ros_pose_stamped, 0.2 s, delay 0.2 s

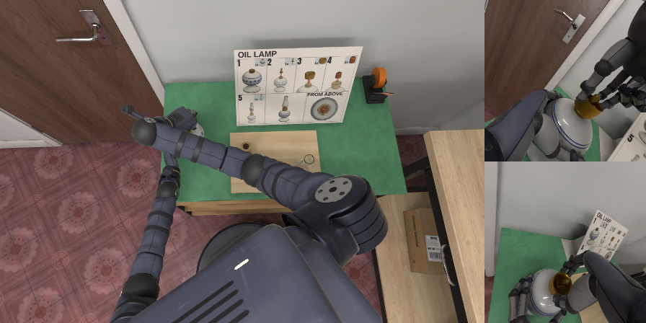R 555 -136 884, 2 -3 -100, 26 -96 3, 41, tips 17 18 124, 24 74 125, 6 74 125, -10 43 56, -22 42 51. L 556 -131 807, 20 -94 -26, -98 -21 0, 96, tips 16 17 119, 22 -106 123, 4 -108 123, -12 -106 122, -28 -104 103. Base. Camera 132 -56 1753, 23 -18 -96, -61 -79 0
right_pose: {position: {x: 0.5552, y: -0.1358, z: 0.8837}, orientation: {x: 0.991, y: 0.133, z: 0.006, w: 0.014}}
right_gripper: {position: 0.0409}
right_thumb: {thumb_x: 0.0168, thumb_y: 0.0182, thumb_z: 0.1244}
right_index: {index_x: 0.0243, index_y: 0.0738, index_z: 0.1248}
right_middle: {middle_x: 0.0061, middle_y: 0.0742, middle_z: 0.1248}
right_ring: {ring_x: -0.0105, ring_y: 0.0429, ring_z: 0.0558}
right_little: {little_x: -0.0218, little_y: 0.0415, little_z: 0.0511}
left_pose: {position: {x: 0.5555, y: -0.1309, z: 0.8070}, orientation: {x: 0.618, y: -0.499, z: 0.473, w: 0.382}}
left_gripper: {position: 0.0960}
left_thumb: {thumb_x: 0.0162, thumb_y: 0.0168, thumb_z: 0.1192}
left_index: {index_x: 0.0216, index_y: -0.1063, index_z: 0.1231}
left_middle: {middle_x: 0.0040, middle_y: -0.1079, middle_z: 0.1227}
left_ring: {ring_x: -0.0124, ring_y: -0.1056, ring_z: 0.1216}
left_little: {little_x: -0.0284, little_y: -0.1036, little_z: 0.1027}
base: {forward: 0.0000, left: 0.0000, turn_left: 0.000}

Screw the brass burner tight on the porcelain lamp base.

right_pose: {position: {x: 0.5545, y: -0.1366, z: 0.8793}, orientation: {x: 0.991, y: 0.136, z: 0.004, w: 0.014}}
right_gripper: {position: 0.0452}
right_thumb: {thumb_x: 0.0168, thumb_y: 0.0147, thumb_z: 0.1242}
right_index: {index_x: 0.0246, index_y: 0.0764, index_z: 0.1249}
right_middle: {middle_x: 0.0061, middle_y: 0.0768, middle_z: 0.1249}
right_ring: {ring_x: -0.0107, ring_y: 0.0432, ring_z: 0.0554}
right_little: {little_x: -0.0213, little_y: 0.0415, little_z: 0.0511}
left_pose: {position: {x: 0.5566, y: -0.1312, z: 0.8064}, orientation: {x: 0.619, y: -0.498, z: 0.473, w: 0.382}}
left_gripper: {position: 0.0950}
left_thumb: {thumb_x: 0.0149, thumb_y: 0.0116, thumb_z: 0.1208}
left_index: {index_x: 0.0205, index_y: -0.0968, index_z: 0.1253}
left_middle: {middle_x: 0.0040, middle_y: -0.1060, middle_z: 0.1229}
left_ring: {ring_x: -0.0124, ring_y: -0.1056, ring_z: 0.1215}
left_little: {little_x: -0.0280, little_y: -0.1041, little_z: 0.1022}
